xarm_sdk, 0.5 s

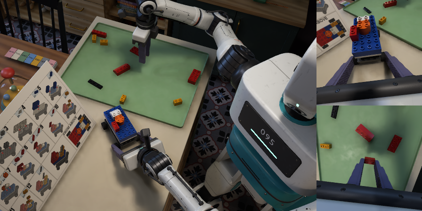R 154 -595 95, -1 -1 -100, -78 -62 1, 31. L 372 -330 20, -1 -76 -64, -100 1 0, 89. Base. Camera 658 230 1110, -34 -48 -81, -85 52 5
right.set_servo_cartesian([153.6, -594.5, 95.1, 179.3, -0.4, -51.7])
right.set_gripper_position(203)
left.set_servo_cartesian([372.1, -330.2, 19.8, -179.9, -49.9, -90.7])
left.set_gripper_position(594)
base.move(0.0, 0.0, 0.0)

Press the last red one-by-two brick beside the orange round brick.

right.set_servo_cartesian([229.8, -502.2, 109.2, 179.9, 0.0, -31.5])
right.set_gripper_position(0)
left.set_servo_cartesian([372.1, -330.2, 20.1, -179.9, -49.9, -90.7])
left.set_gripper_position(529)
base.move(-0.2, 0.0, 0.0)
